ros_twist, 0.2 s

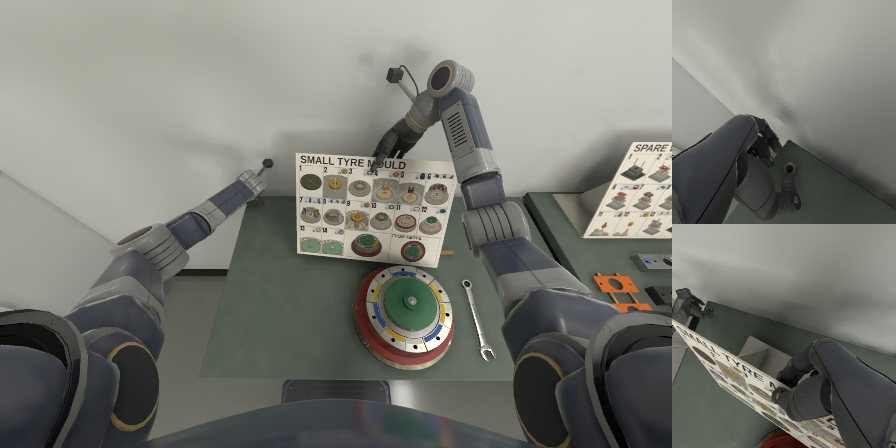R 576 -98 276, -57 52 -64, 77 7 -63, 0, tips 16 39 124, 21 51 125, 6 50 125, -11 47 121, -27 48 108. L 680 309 16, 19 -11 -97, -50 -87 0, 17, tips 17 -25 106, 17 -70 107, 6 -43 75, -10 -40 66, -21 -39 60. Base. Head 0 56. Camera 107 1 704, 56 0 -83, 0 -100 0

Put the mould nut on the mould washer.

right_twist: {linear: {x: 0.000, y: 0.000, z: 0.000}, angular: {x: 0.00, y: 0.00, z: 0.00}}
right_gripper: {position: 0.000}
right_thumb: {thumb_x: 0.000, thumb_y: 0.000, thumb_z: 0.000}
right_index: {index_x: 0.000, index_y: 0.000, index_z: 0.000}
right_middle: {middle_x: 0.000, middle_y: 0.000, middle_z: 0.000}
right_ring: {ring_x: 0.000, ring_y: 0.000, ring_z: 0.000}
right_little: {little_x: 0.000, little_y: 0.000, little_z: 0.000}
left_twist: {linear: {x: -0.001, y: -0.009, z: -0.059}, angular: {x: 0.00, y: 0.00, z: -0.02}}
left_gripper: {position: 0.017}
left_thumb: {thumb_x: 0.000, thumb_y: 0.000, thumb_z: 0.000}
left_index: {index_x: 0.000, index_y: 0.000, index_z: 0.000}
left_middle: {middle_x: 0.000, middle_y: 0.000, middle_z: 0.000}
left_ring: {ring_x: 0.000, ring_y: 0.000, ring_z: 0.000}
left_little: {little_x: 0.000, little_y: 0.000, little_z: 0.000}
cmd_vel: {linear: {x: 0.000, y: 0.000}, angular: {z: 0.00}}
head: {pan: 0.00, tilt: 0.00}
